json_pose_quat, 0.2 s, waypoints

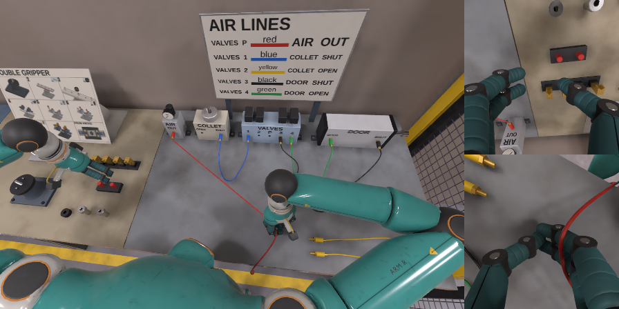R 278 -234 46, -14 -8 -99, -47 88 0, 0, tips 0 -4 144, 12 2 146, -12 2 146. L 348 321 164, 10 -1 -99, 16 99 1, 40, tips 0 29 145, 12 -28 147, -12 -28 146. Base. Camera 106 -171 732, 51 14 -85, 13 -99 -8
{"right": {"position": [0.278, -0.234, 0.046], "rotation": [0.080, 0.243, -0.966, 0.021], "gripper": 0.000, "thumb": [0.000, -0.004, 0.144], "index": [0.012, 0.002, 0.146], "middle": [-0.012, 0.002, 0.146]}, "left": {"position": [0.348, 0.321, 0.164], "rotation": [0.051, 0.082, 0.995, -0.002], "gripper": 0.040, "thumb": [0.000, 0.029, 0.145], "index": [0.012, -0.028, 0.147], "middle": [-0.012, -0.028, 0.146]}, "base": [0.000, 0.000, 0.000]}

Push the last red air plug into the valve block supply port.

{"right": {"position": [0.276, -0.240, 0.047], "rotation": [0.078, 0.244, -0.966, 0.020], "thumb": [0.000, 0.007, 0.139], "index": [0.012, -0.007, 0.142], "middle": [-0.012, -0.007, 0.142]}}
